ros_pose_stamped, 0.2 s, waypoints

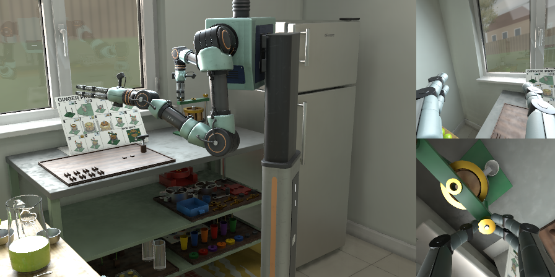R 580 -562 211, 1 0 -100, -39 92 0, 19, tips 0 -18 144, 12 17 146, -12 19 146. L 549 249 373, 100 -2 8, -1 -98 -18, 126, tips 0 75 145, 12 -74 147, -12 -74 147. Base. Camera -517 1692 650, 37 -89 -26, -92 -38 -1
right_pose: {position: {x: 0.5798, y: -0.5617, z: 0.2111}, orientation: {x: -0.201, y: 0.980, z: 0.001, w: 0.003}}
right_gripper: {position: 0.0191}
right_thumb: {thumb_x: 0.0000, thumb_y: -0.0183, thumb_z: 0.1444}
right_index: {index_x: 0.0115, index_y: 0.0171, index_z: 0.1457}
right_middle: {middle_x: -0.0115, middle_y: 0.0187, middle_z: 0.1459}
left_pose: {position: {x: 0.5488, y: 0.2488, z: 0.3734}, orientation: {x: -0.673, y: 0.069, z: -0.734, w: 0.057}}
left_gripper: {position: 0.1261}
left_thumb: {thumb_x: 0.0000, thumb_y: 0.0751, thumb_z: 0.1455}
left_index: {index_x: 0.0115, index_y: -0.0741, index_z: 0.1465}
left_middle: {middle_x: -0.0115, middle_y: -0.0741, middle_z: 0.1465}
base: {forward: 0.0000, left: 0.0000, turn_left: 0.000}

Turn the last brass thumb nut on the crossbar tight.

right_pose: {position: {x: 0.5781, y: -0.5605, z: 0.2134}, orientation: {x: 0.267, y: 0.964, z: -0.002, w: 0.000}}
right_gripper: {position: 0.0044}
right_thumb: {thumb_x: 0.0000, thumb_y: 0.0093, thumb_z: 0.1300}
right_index: {index_x: 0.0115, index_y: -0.0033, index_z: 0.1371}
right_middle: {middle_x: -0.0115, middle_y: -0.0050, middle_z: 0.1361}
left_pose: {position: {x: 0.5485, y: 0.2497, z: 0.3733}, orientation: {x: -0.673, y: 0.067, z: -0.735, w: 0.055}}
base: {forward: -0.0006, left: -0.0003, turn_left: -0.001}
